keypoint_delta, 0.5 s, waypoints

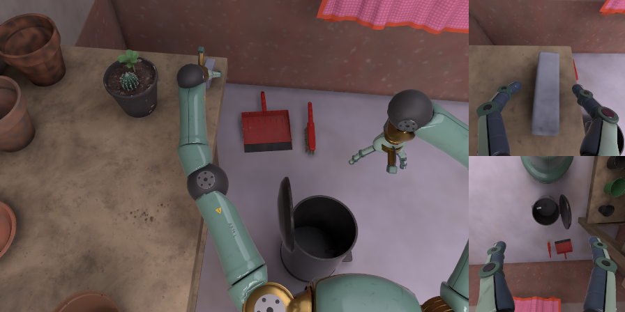R 275 688 381, 0 100 0, -99 0 11, 83, tips 0 -50 96, 0 49 97. L -81 810 735, 14 67 73, 98 0 -18, 53, tips 0 32 97, 0 -32 97. Camera 1716, -1 86 50, 100 1 0

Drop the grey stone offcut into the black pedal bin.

R500500500499500500499500500 L501509499493499502506499499t500497500i500504500
